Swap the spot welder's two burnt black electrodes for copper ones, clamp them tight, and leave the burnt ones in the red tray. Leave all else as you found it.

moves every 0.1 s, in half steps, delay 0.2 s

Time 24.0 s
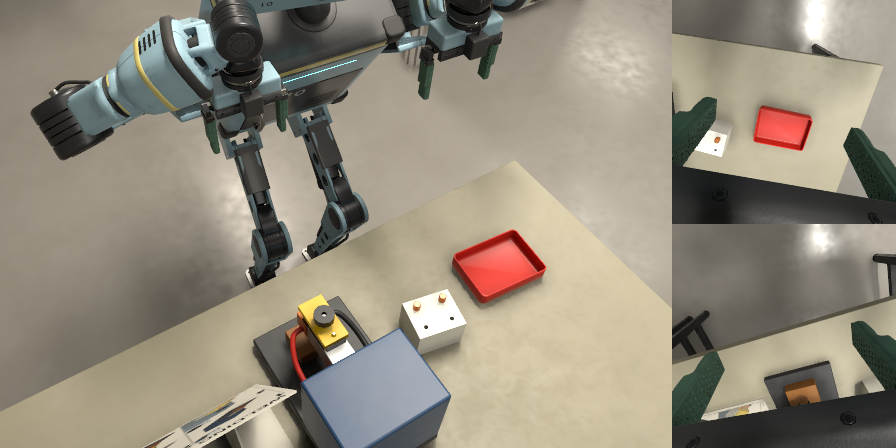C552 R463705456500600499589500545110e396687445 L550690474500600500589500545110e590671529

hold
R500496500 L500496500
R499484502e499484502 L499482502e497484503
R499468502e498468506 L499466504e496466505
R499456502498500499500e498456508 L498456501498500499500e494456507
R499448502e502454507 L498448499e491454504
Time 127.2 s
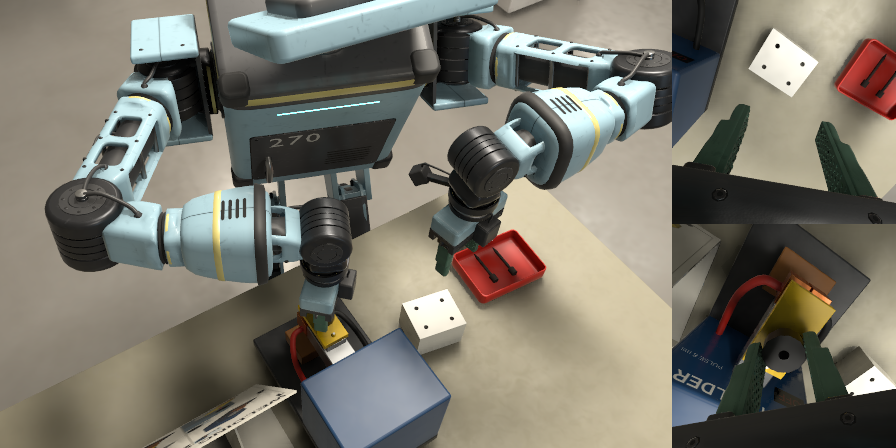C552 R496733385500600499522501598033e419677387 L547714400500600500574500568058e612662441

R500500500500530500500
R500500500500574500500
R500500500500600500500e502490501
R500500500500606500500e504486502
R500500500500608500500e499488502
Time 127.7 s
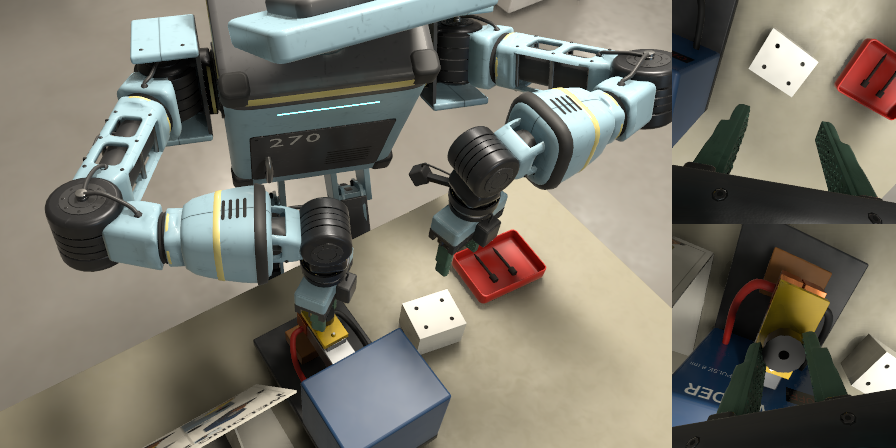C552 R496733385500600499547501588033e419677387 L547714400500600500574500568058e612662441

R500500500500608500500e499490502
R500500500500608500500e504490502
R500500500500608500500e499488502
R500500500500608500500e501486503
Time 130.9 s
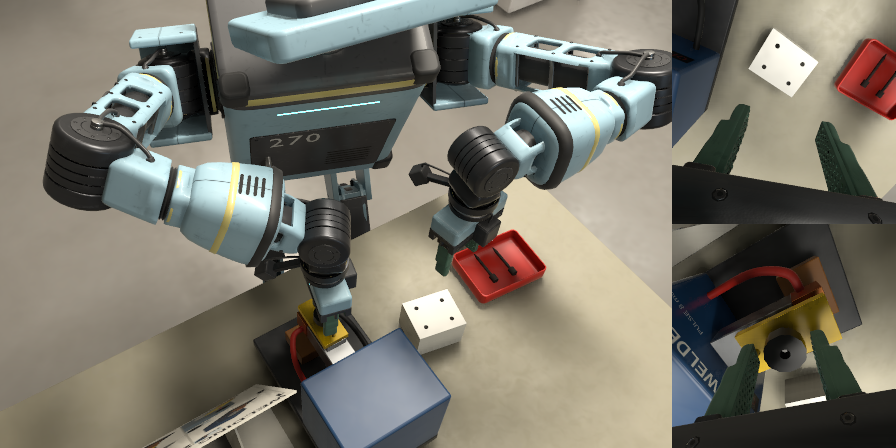C552 R496733385501600500469501595043e424653393 L547714400500600500574500568058e612662441

R498500499500400500500
R498502499500394500500
R500500500500392500500e496518494
R502500501500392500500e498514495
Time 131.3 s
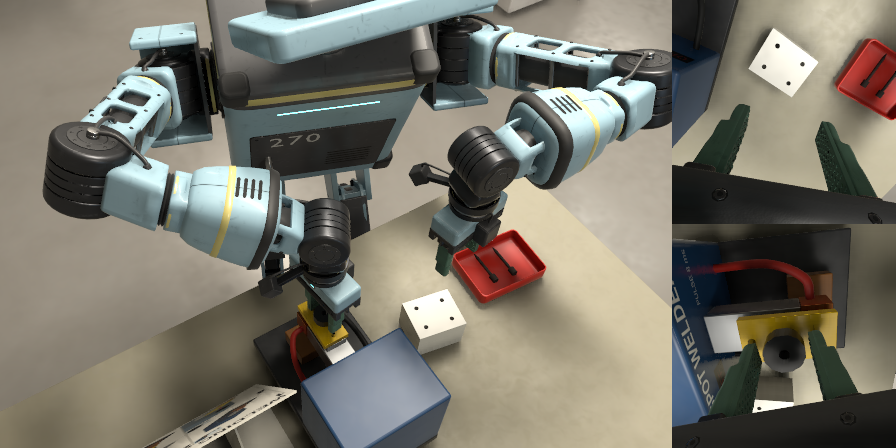C552 R496733385501600500429501571042e422657391 L547714400500600500574500568058e612662441

R500500500500392500500
R500500500498394499500
R498502499500392500500
R500498500500394500500
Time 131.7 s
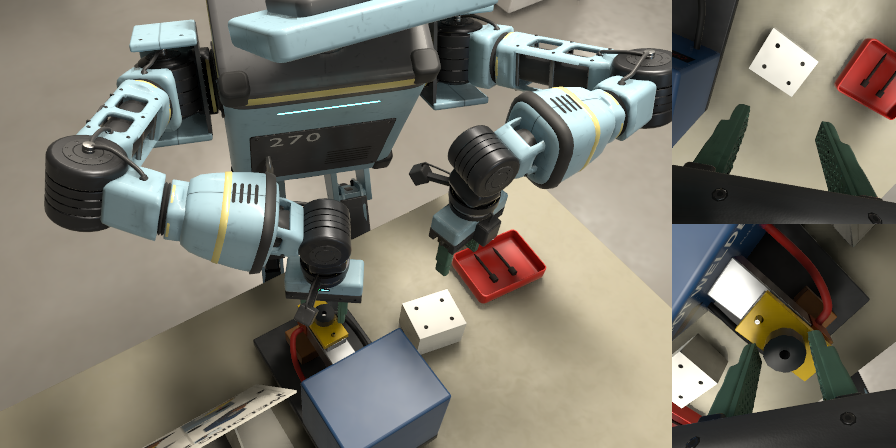C552 R497733385500600501401501486042e421662390 L547714400500600500574500568058e613662441

R500500500500394500500e499512497
R502500501500392500500e499508497
R502500501500392500500
R500498500500394500500
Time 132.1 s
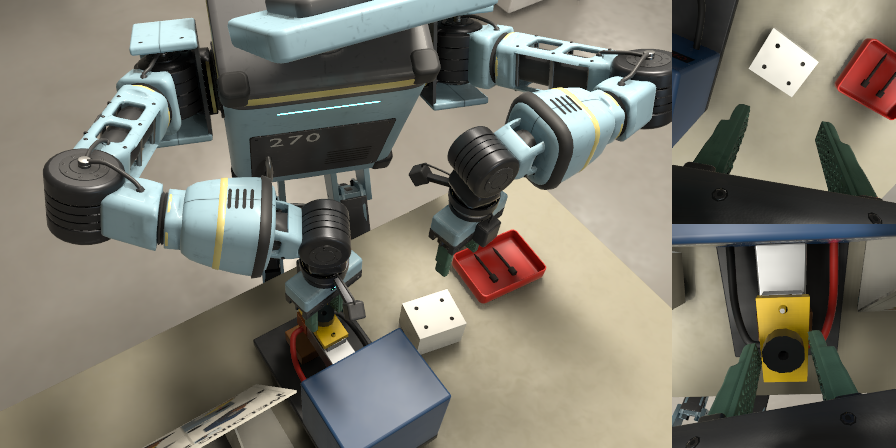C552 R496733385500600501434501425042e420665389 L547714400500600500574500568058e612662441

R497504501500394500500
R500500500500392500500e495512497
R500500500500394500500e501508498
R500500500500392500500e499510497
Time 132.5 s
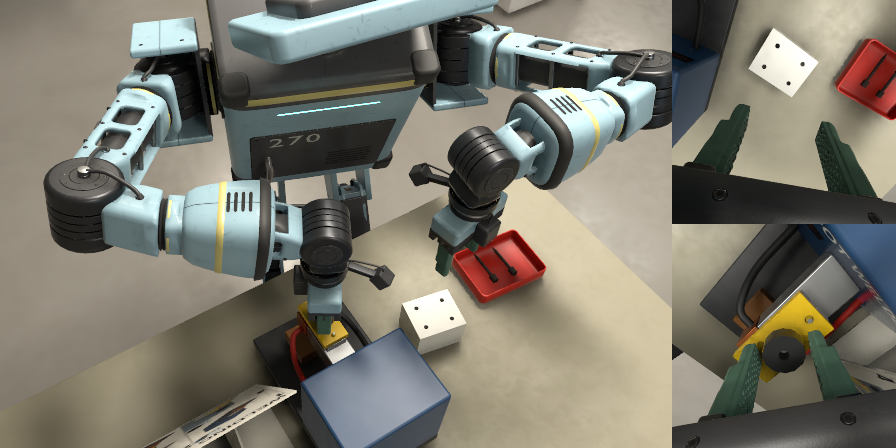C552 R496733385499600500511500401042e420669388 L547714400500600500574500568058e612662441

R500502500500390500500e499514497
R500498500500390500500e499514497
R500498500500392500500e496510498
R498504499502394501500e499514497
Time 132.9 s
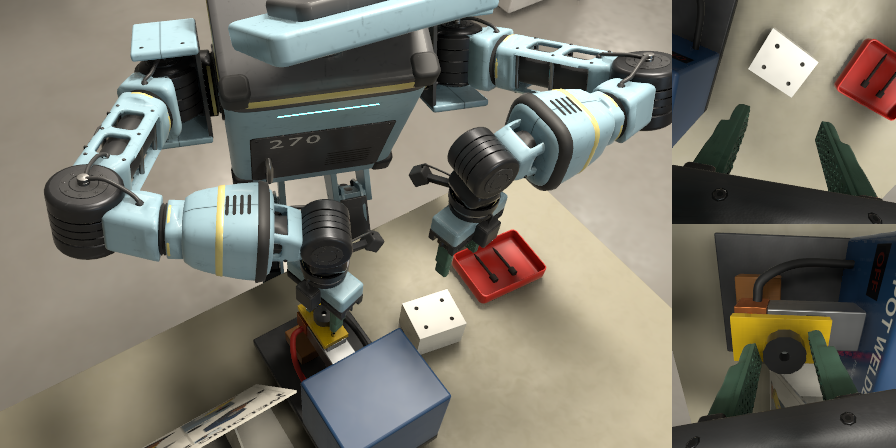C552 R496733385499600499586500449042e419672387 L547714400500600500574500568058e612662441

R501498498500392500500e501510498
R502500501500392500500e501512498
R500500500500394500500e501510498
R500500500500392500500e498508499
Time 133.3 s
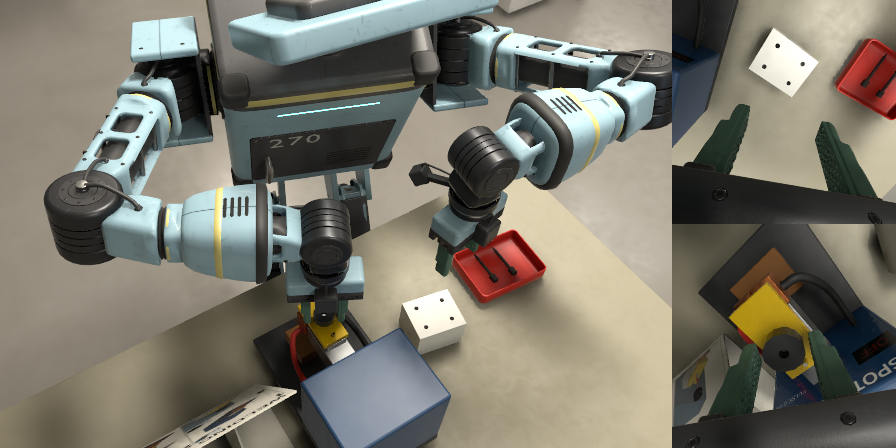C552 R496733385500600499598500518042e419674387 L547714400500600500574500568058e613663441

R500502500500390500500e501510498
R500498500500392500500e501508498
R500502500500422500500e501508498
R500498500500466500500
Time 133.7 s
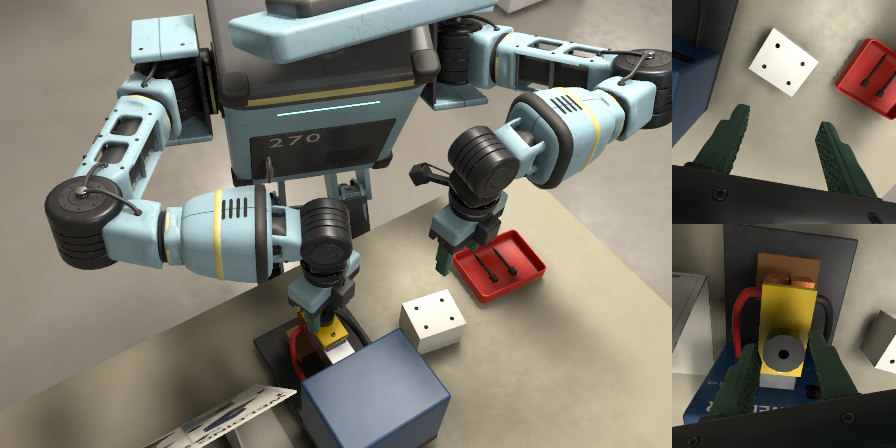C552 R496733385500600499554500584042e419676387 L547714400500600500574500568058e612662441

R500498500500492500500
hold
R500500500500500500482
hold
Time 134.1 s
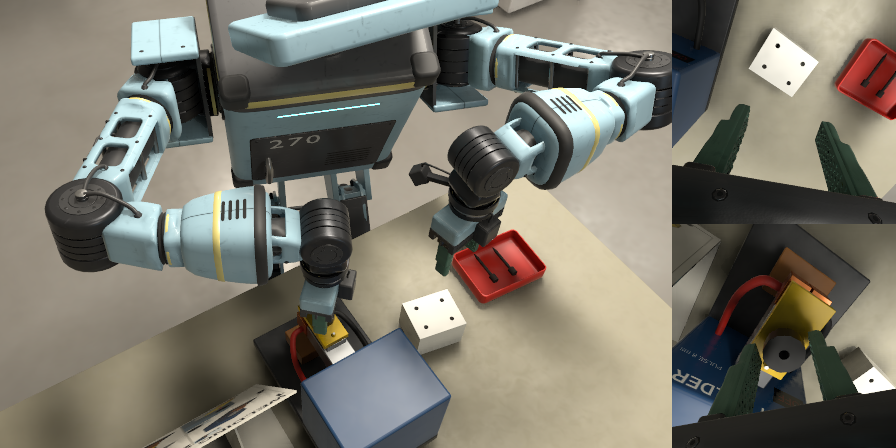C552 R496733385500600500521500598042e419677386 L547714400500600500574500568058e613663441

hold
hold
hold
R500500500500530500500
R500500500500574500500
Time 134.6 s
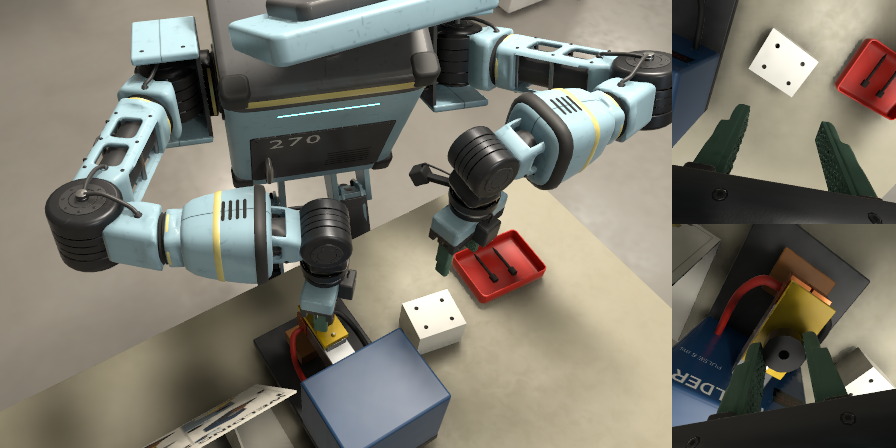C552 R496733385500600500521500598033e419677386 L547714400500600500574500568058e613663441

R500500500500598500500
R500500500500606500500
R500500500500608500500e501486503
R500500500500610500500e503482504
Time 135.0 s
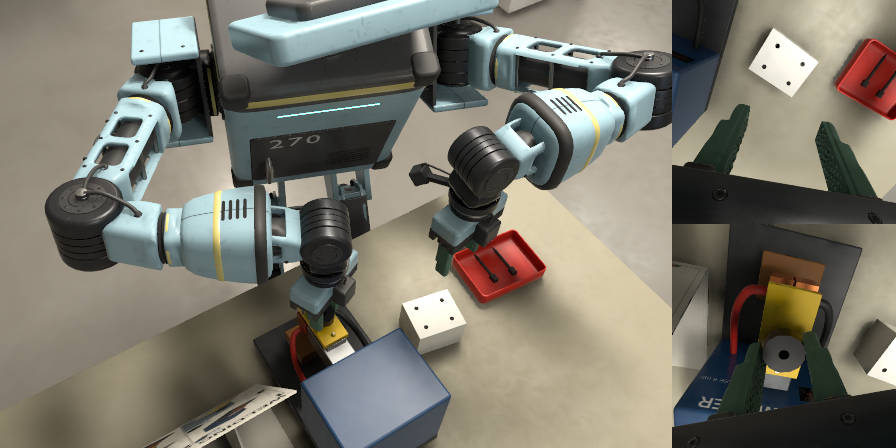C552 R496733385500600500570500572033e419676387 L547714400500600500574500568058e613663441

R500500500500608500500e501486503
R500502500500608500500e502492501
R500502500500608500500e502492501
R500502500500608500500e501488503
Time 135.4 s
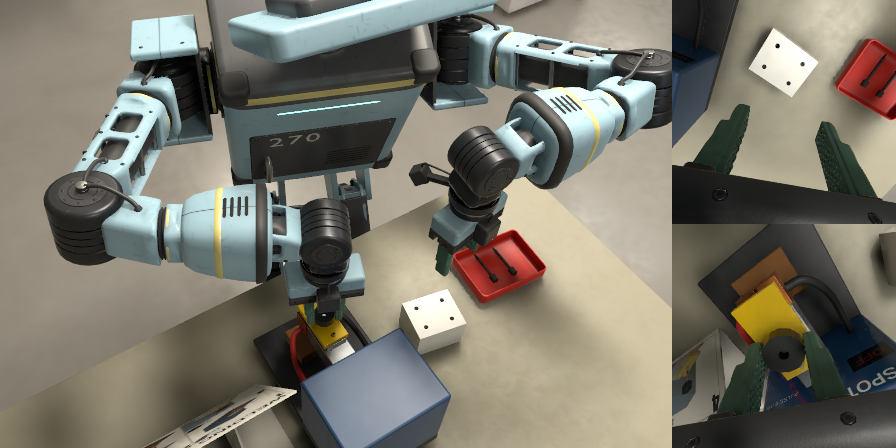C552 R496733385500600500600500508033e419674387 L547714400500600500574500568058e612662441

R500502500500608500500e501486503
R500502500500608500500e501488503
R500502500500608500500e499490502
R500502500500608500500e503484504
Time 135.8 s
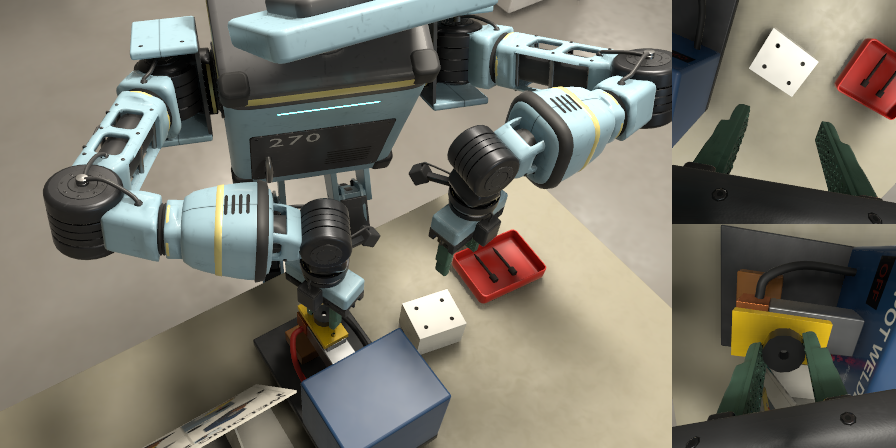C552 R496733385500600500566500425033e419671388 L547714400500600500574500568058e612663441

R500502500500608500500
R500502500500608500500
R500502500500610500500
R500502500500608500500e503482504
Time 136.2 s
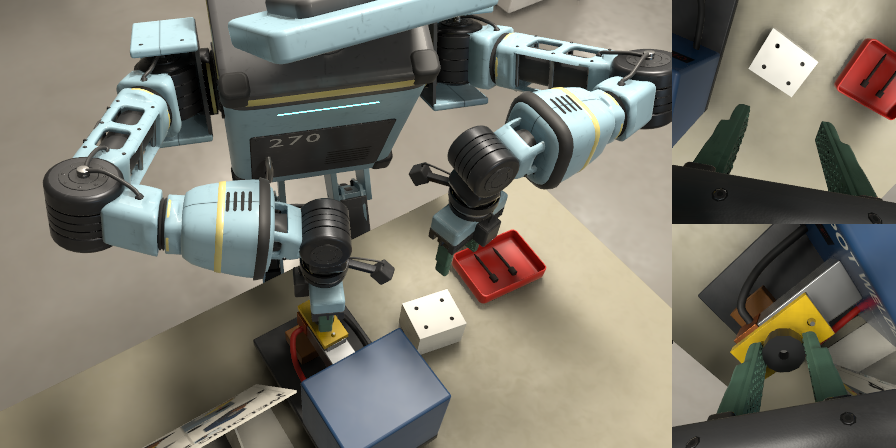C552 R496733385500600500490500400033e420668388 L547714400500600500574500568058e612662441

R500502500500608500500e504480506
R500502500500608500500e502482505
R500502500500608500500e505484504
R500502500500606500500e502482505
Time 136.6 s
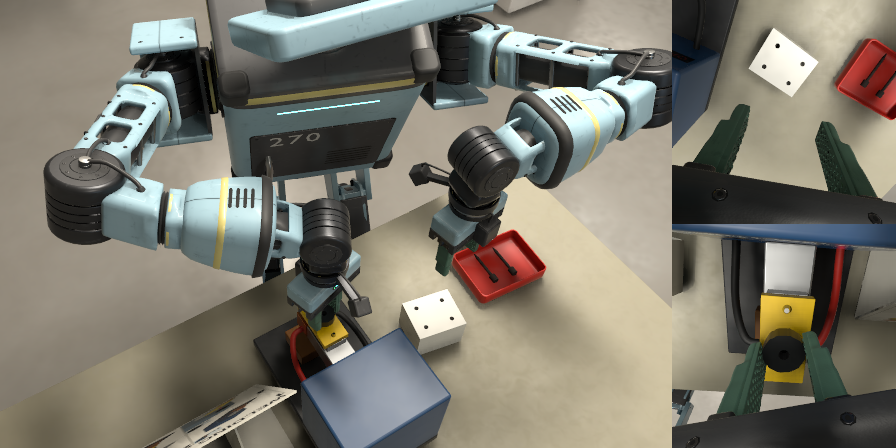C552 R496733385500600500420500440033e421664389 L547714400500600500574500568058e613663441

R500502500500606500500e504480506
R500502500500608500500e504482506
R500502500500608500500e504480506
R500502500500610500500e506480507
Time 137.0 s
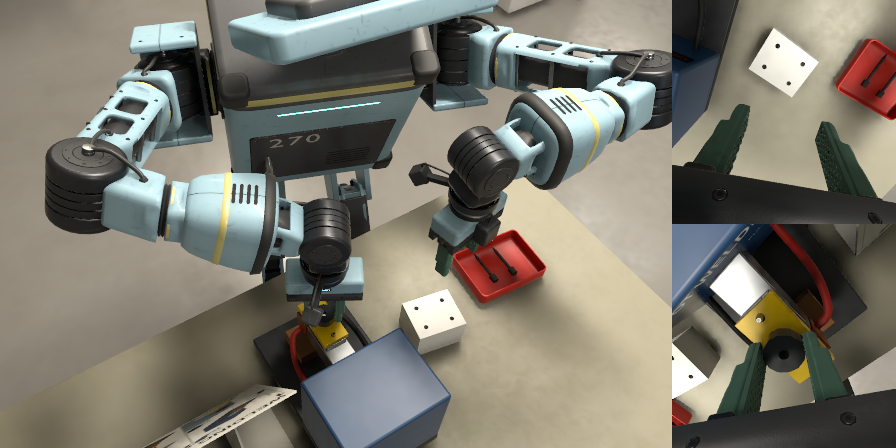C552 R496733385500600500400500507033e421661390 L547714400500600500574500568058e612663441

R500502500500606500500e507478508
R500500500500606500500
R500500500500580500500
R500500500500536500500
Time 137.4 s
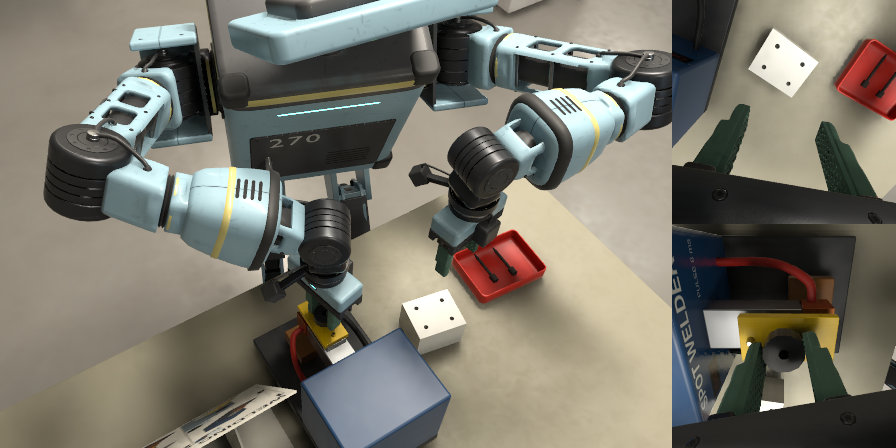C552 R496734385500600500445500584033e423655392 L547714400500600500574500568058e612662441

hold
hold
R500500500500500500514
R500500500500500500509
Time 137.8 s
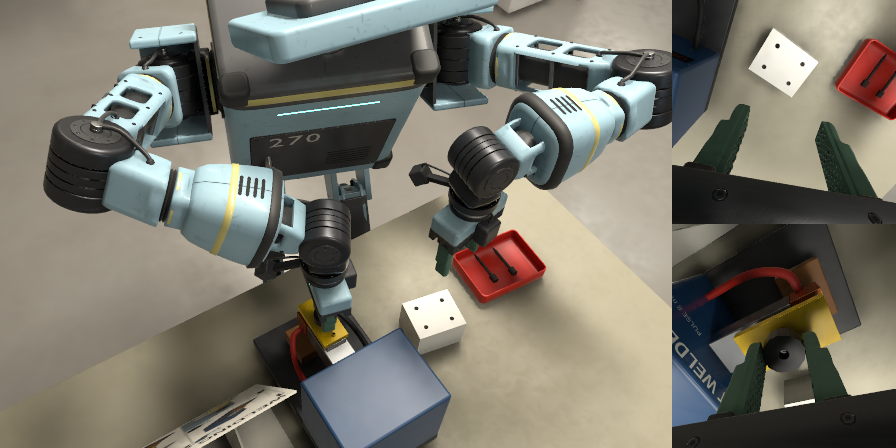C552 R496734385500600500469500595033e423654392 L547714400500600500574500568058e612662441

hold
hold
R500500500500488500500
R500500500500450500500
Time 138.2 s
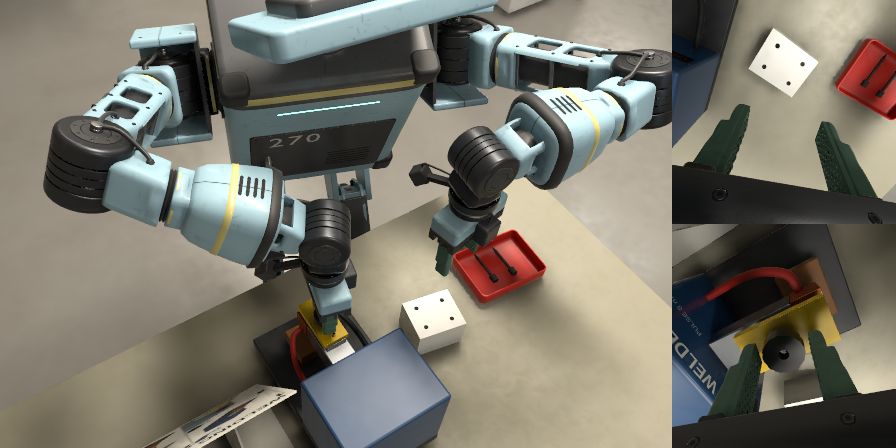C552 R496734385500600500469500595042e423654392 L547714400500600500574500568058e612662441

R501500498500412500500
R501502498500394500500
R500500500500392500500e492518494
R500500500500392500500e494516495
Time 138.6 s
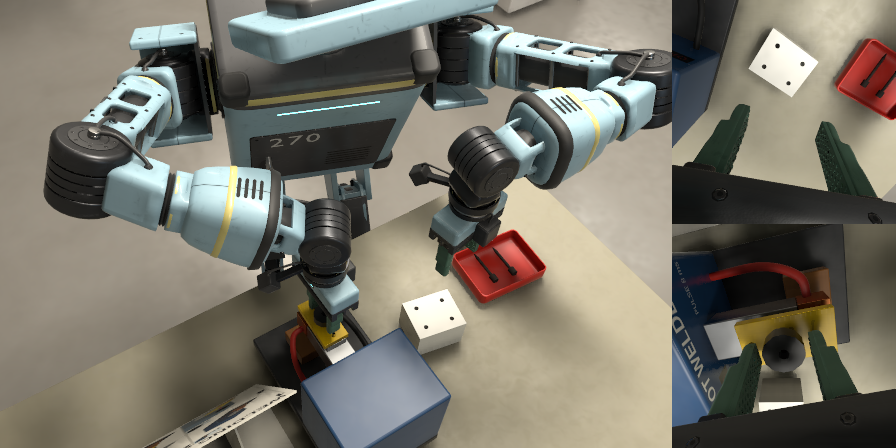C552 R496733385500600500430500571042e422658391 L547714400500600500574500568058e612662441

R499500502500392500500e494516495
R500500500500392500500
R500502500500394500500
R500500500501392498500
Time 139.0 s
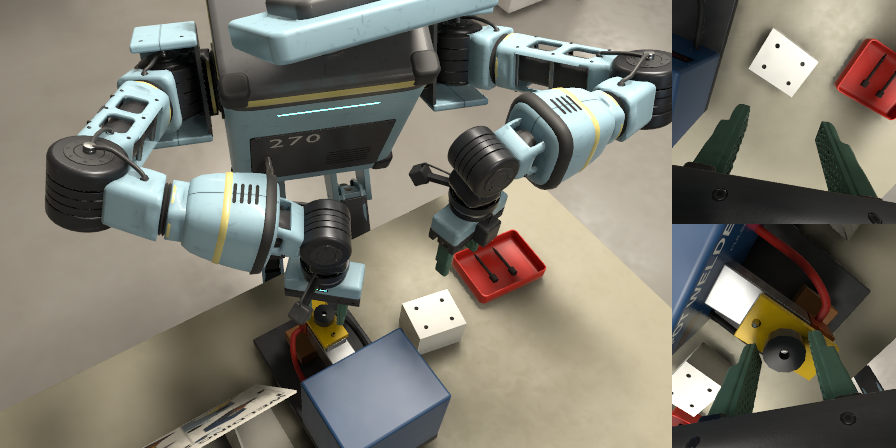C552 R497733385500600501400500507042e421661390 L547714400500600500574500568058e612662441

R500500500500392500500e495514496
R500500500500394500500e499512497
R502500501500392500500e497514496
R500502500500392500500e497516496
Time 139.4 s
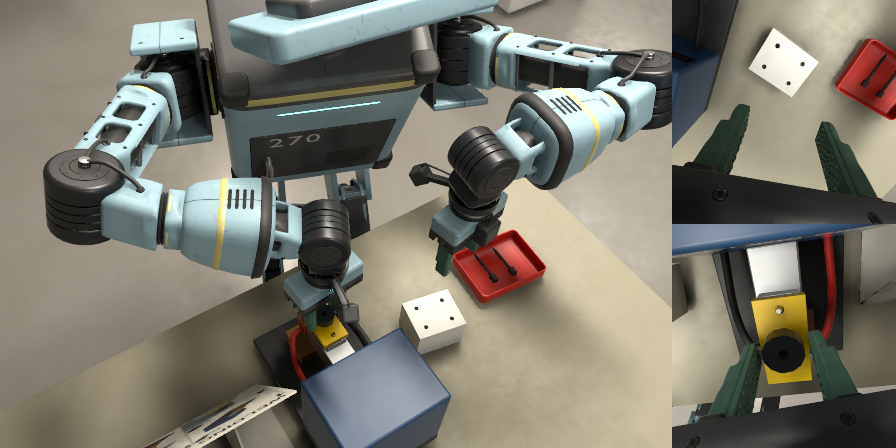C552 R496733385500600501434500424042e420666389 L547714400500600500574500568058e612662441

R500498500500394500500e497514496
R500500500500394500500e497516496
R500502500500392500500e497516496
R500498500500392500500e496510498
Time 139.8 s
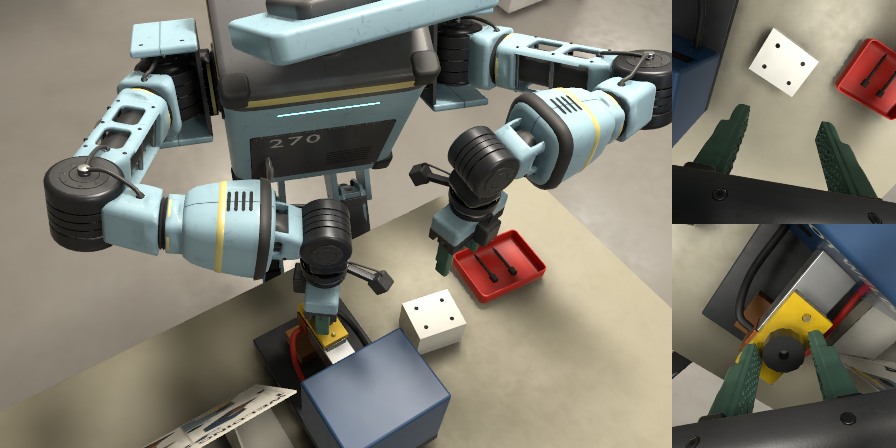C552 R497733385499600500500500400042e420668388 L547714400500600500574500568058e613663441

R500502500500392500500e499512497
R500502500500390500500e499512497
R500502500500392500500e499514497
R500498500500394500500e498510499
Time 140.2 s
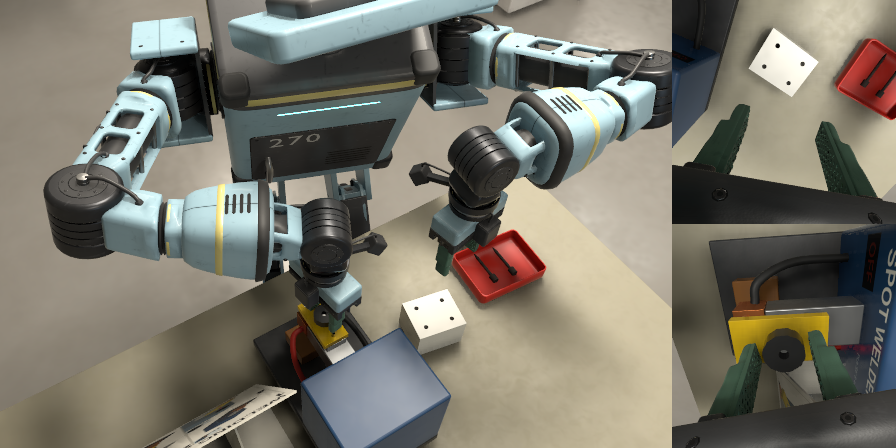C552 R496733385500600500573500432042e420671387 L547714400500600500574500568058e613662441

R498500499500392500500e501510498
R500502500500392500500e501512498
R500500500500392500500e501512498
R501496498500392500500e500506500
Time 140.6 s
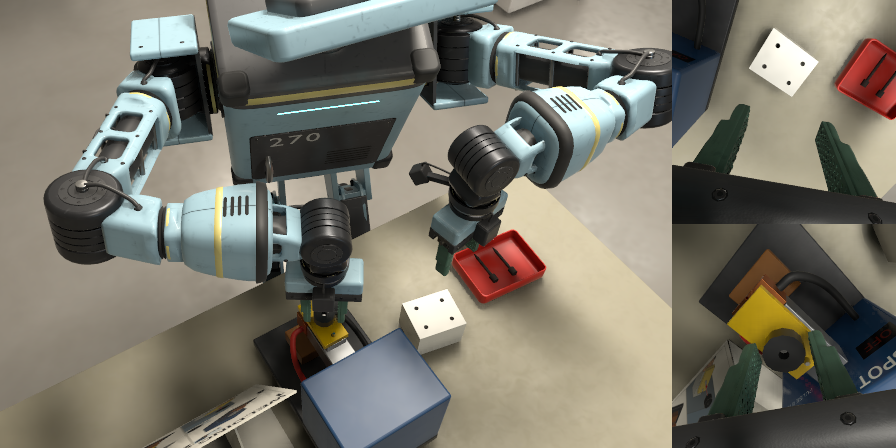C552 R496734385500600499600500507042e419674387 L547714400500600500574500568058e612662441

R499506502501394503500e499514497
R501498498500392500500e501508498
R500502500500402500500e501508498
R500498500498444499500
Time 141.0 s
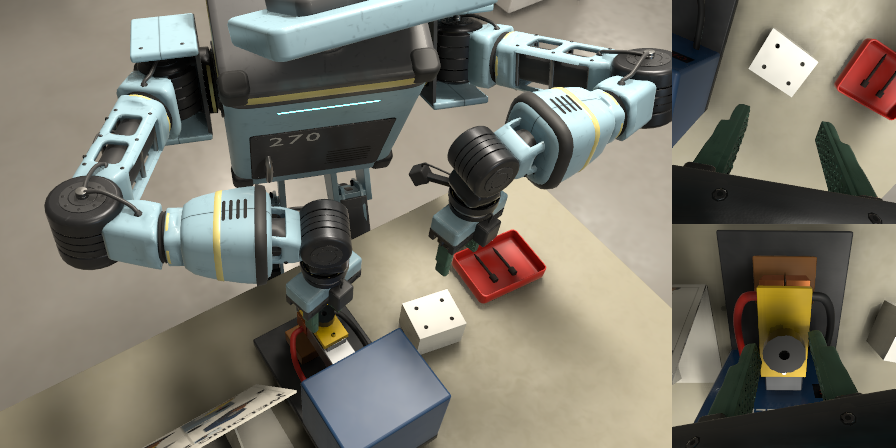C552 R496734385500600499563500578042e419676387 L547714400500600500574500568058e612662441

R500500500500480500500
R500500500
hold
R500500500500502500482
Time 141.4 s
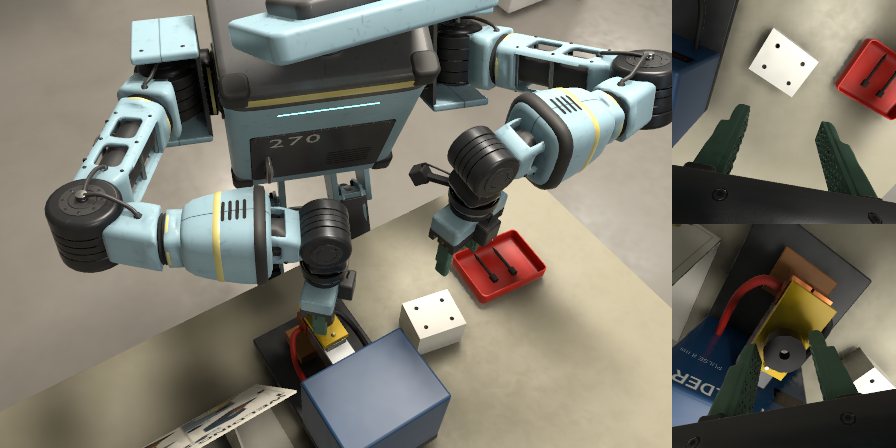C552 R496734385500600500521500598042e419677386 L547714400500600500574500568058e612663441

hold
hold
R500500500
R500500500498510499500
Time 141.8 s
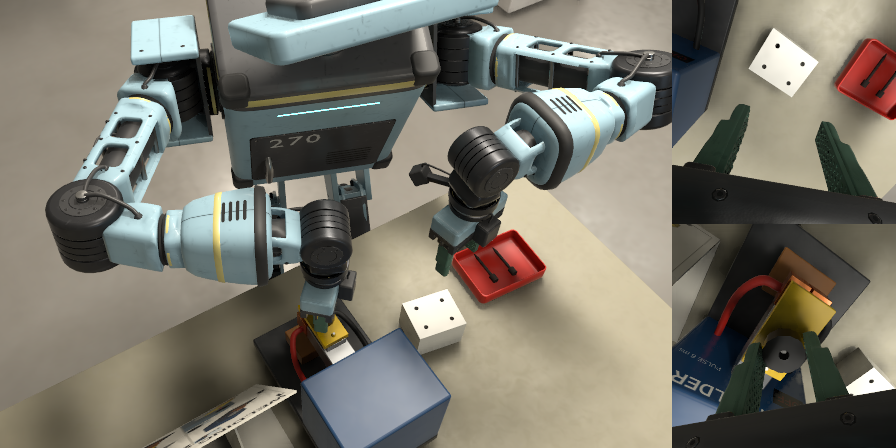C552 R496734385500600500521500598033e419677386 L547714400500600500574500568058e613663441

R500500500500550500500
R500500500499588502500
R500500500499604502500
R500500500500608500500e501486503
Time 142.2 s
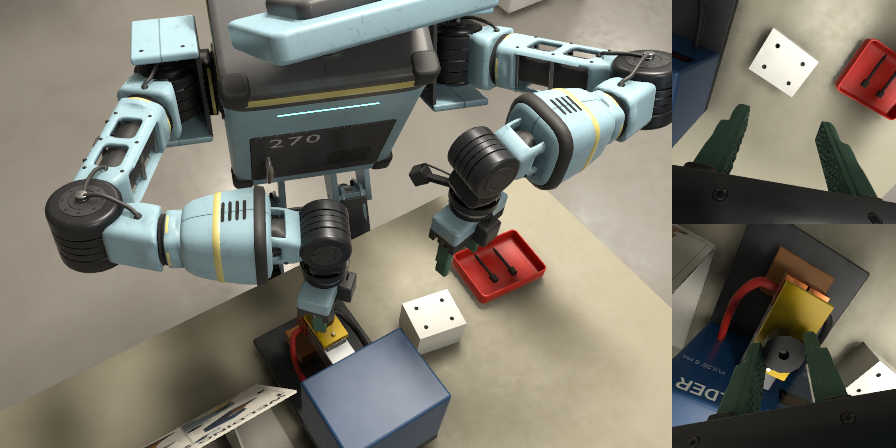C552 R496734385501600500546500589033e419677386 L547714400500600500574500568058e613663441

R500500500500608500500e501484503
R500500500500608500500e504488502
R500500500500608500500e502490501
R500500500500606500500e504488502
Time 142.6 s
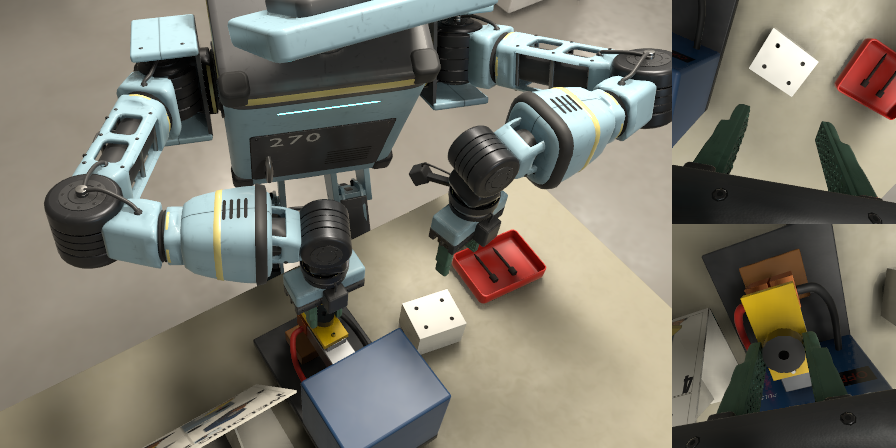C552 R496734385500600500593500537033e419675387 L547714400500600500574500568058e612662441

R500500500500608500500e504490502
R500500500500608500500e501488503
R500500500500608500500e504490502
R500500500500610500500e501488503
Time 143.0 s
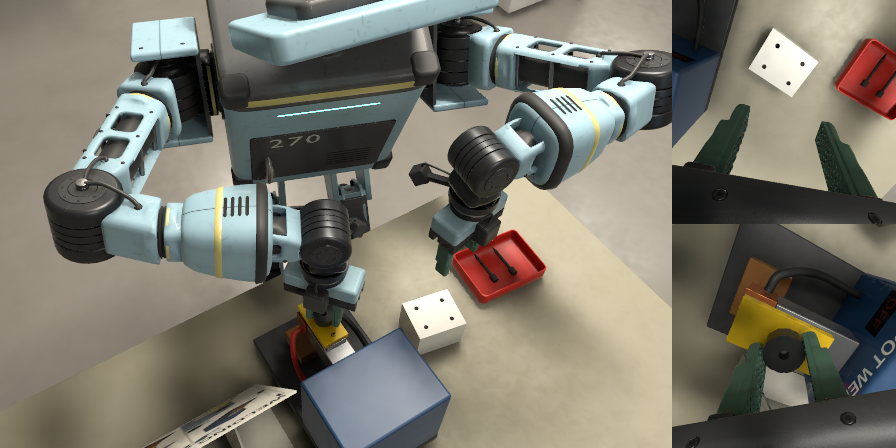C552 R496734385500600500586500449033e419672387 L547714400500600500574500568058e612662441

R500500500500610500500e501486503
R500500500500608500500e503484504
R500500500500608500500e501488503
R500500500500606500500e501486503
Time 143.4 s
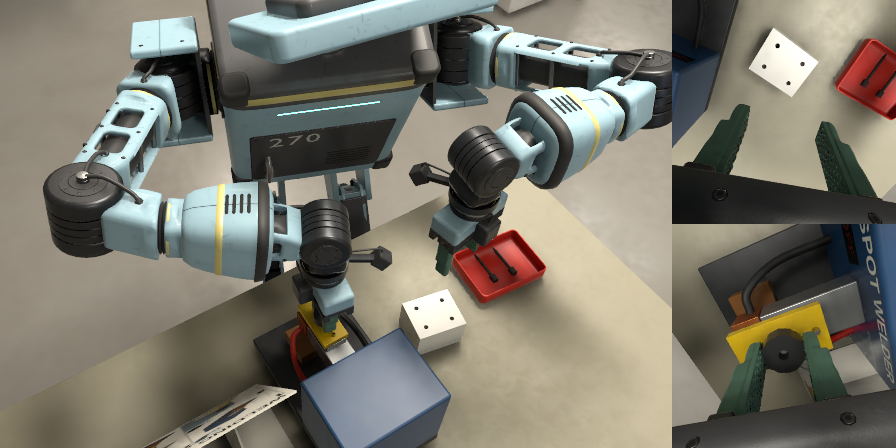C552 R496734385500600500520500402033e420669388 L547714400500600500574500568058e613662441

R500500500500608500500e503484504
R500500500500608500500e503484504
R500500500500608500500e502484505
R500500500500608500500e505484504
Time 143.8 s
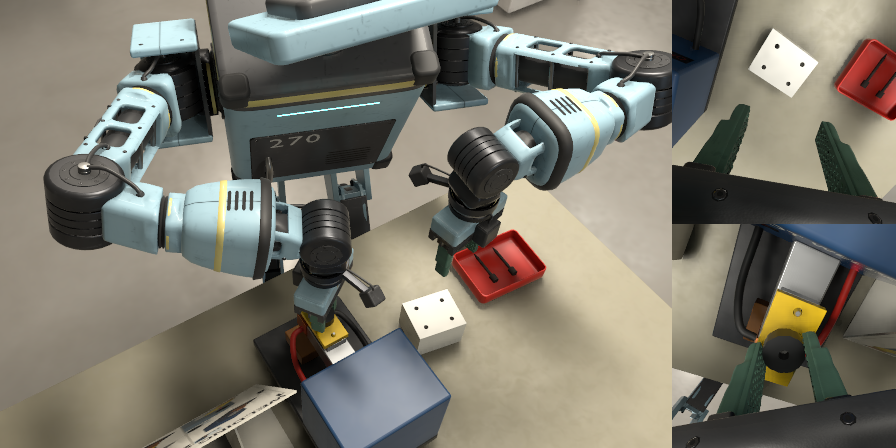C552 R496734385500600500442500418033e420666389 L547714400500600500574500568058e612662441

R500500500500608500500e502482505
R500500500500606500500e502482505
R500500500500608500500e502482505
R500500500500608500500e504480506
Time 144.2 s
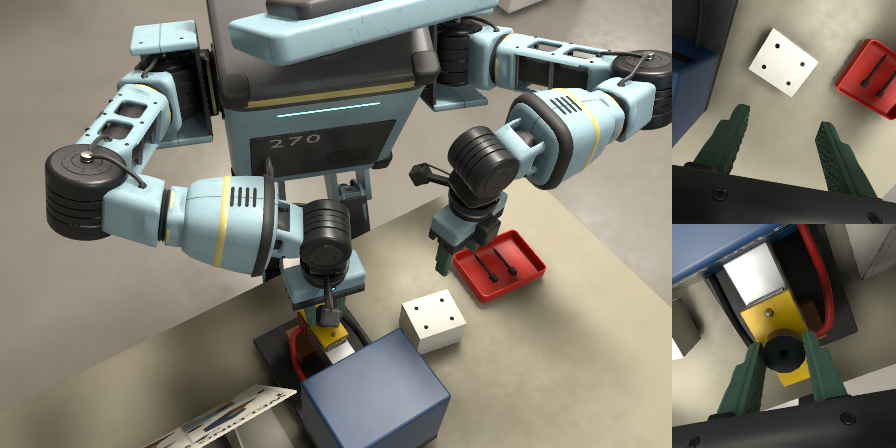C552 R496734385500600500403500476033e421663389 L547714400500600500574500568058e612663441

R500500500500608500500e506478507
R500500500500608500500e506480507
R500500500500608500500e505478509
R500500500500598500500
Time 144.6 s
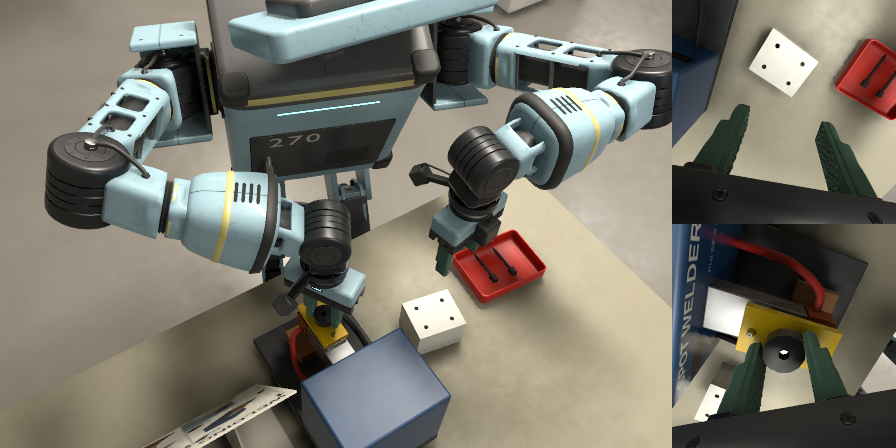C552 R496734385500600500423500563033e422658391 L547714400500600500574500568058e612662441

R500500500500560500500
hold
hold
R500500500500500500515
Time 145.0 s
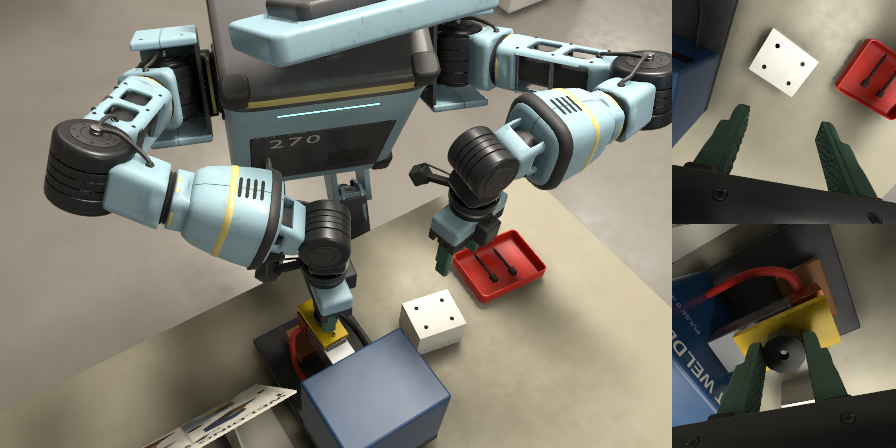C552 R496734385500600500468500595033e423655392 L547714400500600500574500568058e612663441

R500500500500500500509
hold
hold
hold
hold
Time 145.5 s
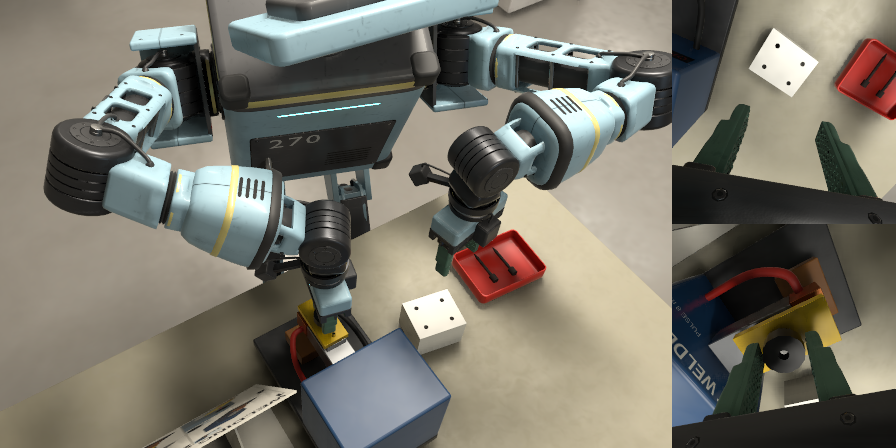C552 R496734385500600500469500595042e423655392 L547714400500600500574500568058e613663441

hold
R500500500500472500500
R500500500500430500500
R500500500500402500500
R500500500500396500500
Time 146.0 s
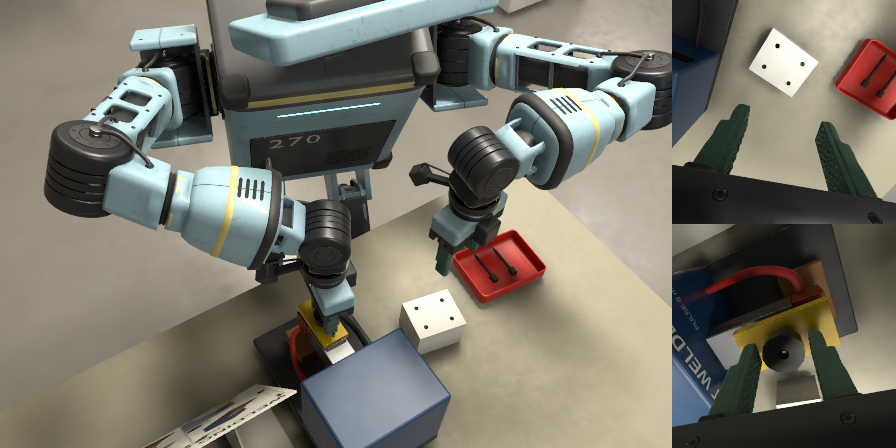C552 R496734385500600500454500589042e423656392 L547714400500600500574500568058e613663441

R500502500498396499500e494516495
R500500500500396500500e495512496
R500500500500396500500e498516495
R500500500500396500500e494518495
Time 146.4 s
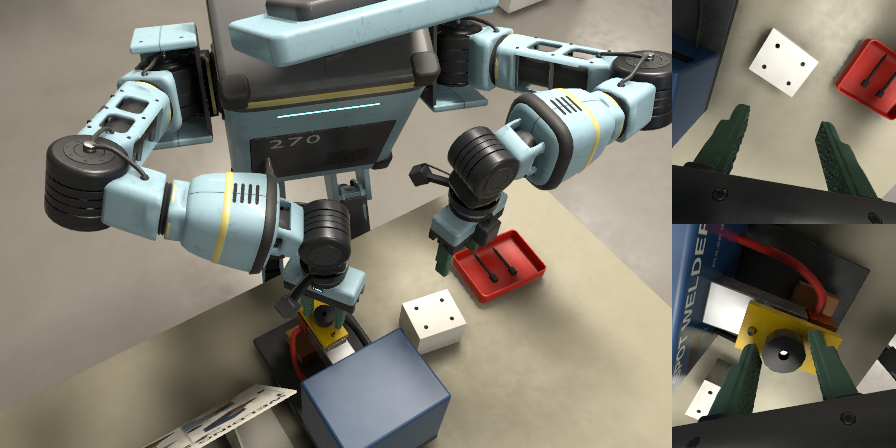C552 R496734385500600500405500530042e421660390 L547714400500600500574500568058e613663441

R500502500500394500500e496520494
R501498498500396500500e495516496
R500500500500396500500e497514496
R499504502502396501500e499520493
